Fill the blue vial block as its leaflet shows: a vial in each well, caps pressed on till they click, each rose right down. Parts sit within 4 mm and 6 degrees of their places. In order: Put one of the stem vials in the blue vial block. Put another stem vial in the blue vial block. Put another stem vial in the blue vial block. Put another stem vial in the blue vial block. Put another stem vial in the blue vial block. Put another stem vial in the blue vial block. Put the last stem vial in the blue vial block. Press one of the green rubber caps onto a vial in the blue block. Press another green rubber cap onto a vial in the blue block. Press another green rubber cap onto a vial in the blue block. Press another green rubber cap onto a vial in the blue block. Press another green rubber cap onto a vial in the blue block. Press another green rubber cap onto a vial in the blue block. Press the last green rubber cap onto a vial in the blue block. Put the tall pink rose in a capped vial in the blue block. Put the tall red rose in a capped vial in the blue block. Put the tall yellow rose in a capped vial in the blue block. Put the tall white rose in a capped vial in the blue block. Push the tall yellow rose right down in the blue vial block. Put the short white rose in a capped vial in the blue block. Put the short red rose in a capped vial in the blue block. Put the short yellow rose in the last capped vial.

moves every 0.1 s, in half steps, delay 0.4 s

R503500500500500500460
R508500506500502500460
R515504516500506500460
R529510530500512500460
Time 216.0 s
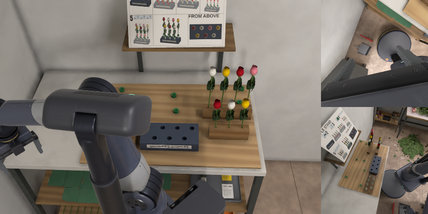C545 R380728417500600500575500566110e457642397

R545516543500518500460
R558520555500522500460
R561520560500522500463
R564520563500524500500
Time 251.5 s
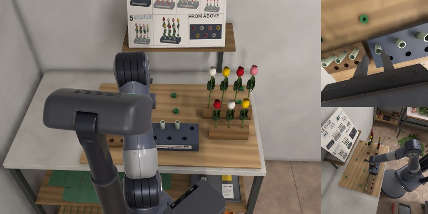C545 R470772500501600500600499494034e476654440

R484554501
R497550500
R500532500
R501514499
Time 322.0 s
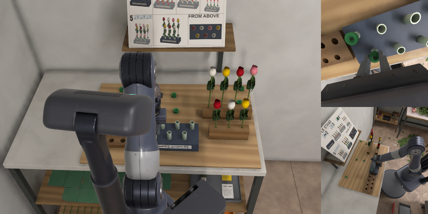C545 R483778485500600501600500494023e480651436

hold
hold
hold
R501502499
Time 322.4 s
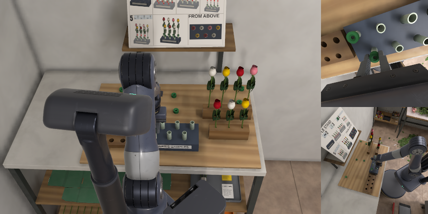C545 R483776485500600500600500494023e480650434

R501506499
R500512500
R500516500
R500514500
R499510499
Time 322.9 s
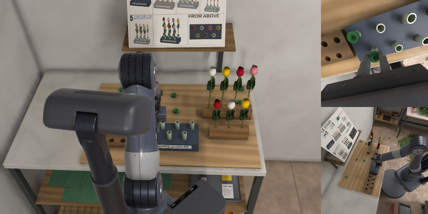C545 R483776485500600500600500494023e480650434

hold
hold
R501504499499500501519
hold
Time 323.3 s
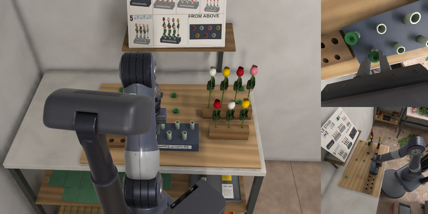C545 R483778485500600500600500494023e480651436

R500502500500500500500
hold
hold
hold
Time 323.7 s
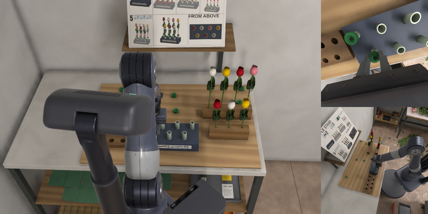C545 R483779485500600500600500494029e480651436

hold
R500494500
R500484500
R499472499
R499464499
R500468500
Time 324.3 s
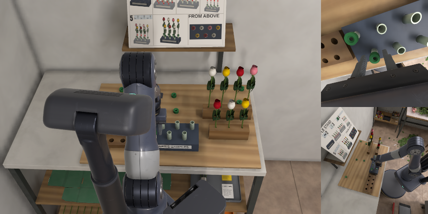C545 R483779485500600500600500494042e480651436

R501480499
hold
hold
R500500500
